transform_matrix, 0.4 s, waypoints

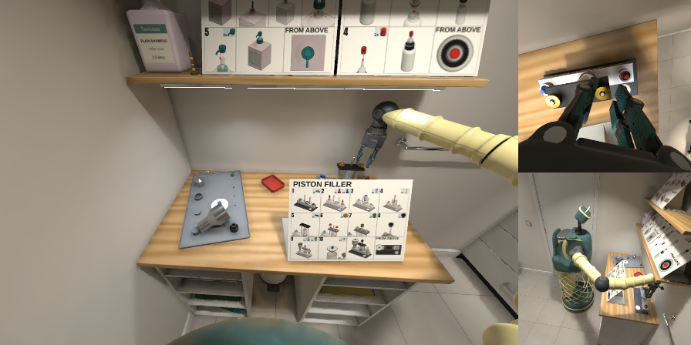R 843 -483 182, 0 0 -100, -51 -86 0, 31. Base. Camera 137 1 642, 79 2 -61, 3 -100 0
matrix: 0.858 -0.514 -0.002 0.843 -0.514 -0.858 0.000 -0.483 -0.002 0.001 -1.000 0.182; gripper: 0.031
base: 0.000 0.000 0.000

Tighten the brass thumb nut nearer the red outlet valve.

matrix: 0.958 0.285 -0.003 0.844 0.285 -0.958 0.000 -0.484 -0.003 -0.001 -1.000 0.182
base: 0.000 0.000 -0.001
